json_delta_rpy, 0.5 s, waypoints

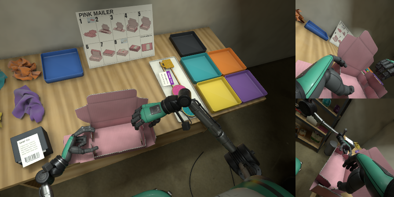R 441 -75 940, 3 18 -98, 11 98 18, 47, tips 15 15 124, 21 76 125, 4 77 125, -12 77 122, -27 79 109. L 477 137 867, -3 -99 -12, -100 4 -8, 66, tips 17 -6 125, 23 -80 125, 8 -94 126, -10 -40 65, -22 -39 59. Base. Camera 182 103 1654, 45 -29 -84, -35 -93 13

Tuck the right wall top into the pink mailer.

{"right": {"position": {"x": -8.7, "y": -93.6, "z": -22.0}, "rotation": {"roll": 12.7, "pitch": -1.0, "yaw": 0.6}, "grip": 0.45, "thumb": {"thumb_x": -0.7, "thumb_y": 2.5, "thumb_z": 0.0}, "index": {"index_x": 0.0, "index_y": 0.4, "index_z": 0.0}, "middle": {"middle_x": 0.0, "middle_y": -1.6, "middle_z": 0.0}, "ring": {"ring_x": 0.0, "ring_y": -0.4, "ring_z": 0.0}, "little": {"little_x": 0.1, "little_y": 0.3, "little_z": 0.0}}, "left": {"position": {"x": 0.4, "y": -0.1, "z": -6.5}, "rotation": {"roll": 0.0, "pitch": 1.2, "yaw": 0.1}, "grip": 0.70, "thumb": {"thumb_x": -3.1, "thumb_y": 1.0, "thumb_z": -0.3}, "index": {"index_x": 0.0, "index_y": -0.2, "index_z": 0.0}, "middle": {"middle_x": -4.7, "middle_y": -0.9, "middle_z": 0.1}, "ring": {"ring_x": 0.0, "ring_y": 0.1, "ring_z": -0.4}, "little": {"little_x": 0.1, "little_y": 0.0, "little_z": 0.1}}}
